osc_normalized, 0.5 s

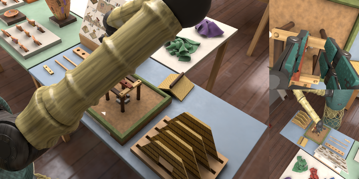R 624 -301 171, -1 0 -100, 83 -56 -1, 33. Base. Camera -172 -583 877, 68 16 -72, 24 -97 0

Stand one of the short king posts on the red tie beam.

[0.563, 0.431, -0.118, -0.008, -0.006, -0.165, 0.42, 0.000, 0.000, 0.000]
